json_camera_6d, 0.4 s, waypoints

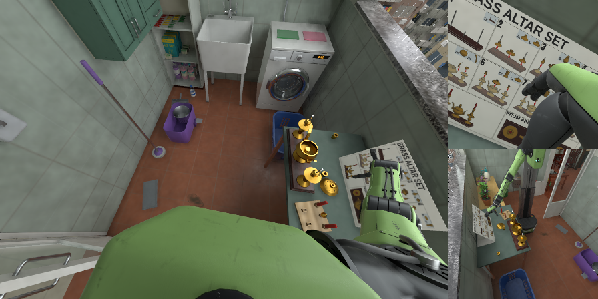R 713 147 739, 3 36 93, 98 18 -10, 96, tips 15 -12 123, 24 104 125, 6 106 126, -10 40 66. Base. Camera 963, 0 -48 -88
{"arm": {"position": [0.713, 0.147, 0.739], "rotation": [0.207, -0.916, 0.344, 0.978, 0.184, -0.098], "gripper": 0.096, "thumb": [0.015, -0.012, 0.123], "index": [0.024, 0.104, 0.125], "middle": [0.006, 0.106, 0.126], "ring": [-0.010, 0.040, 0.066]}, "base": [0.000, 0.000, 0.000]}

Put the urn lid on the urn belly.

{"arm": {"position": [0.712, 0.182, 0.804], "rotation": [0.207, -0.916, 0.343, 0.978, 0.184, -0.097], "gripper": 0.096, "thumb": [0.015, -0.012, 0.123], "index": [0.024, 0.106, 0.124], "middle": [0.006, 0.107, 0.126], "ring": [-0.010, 0.041, 0.065]}, "base": [0.000, 0.000, 0.000]}
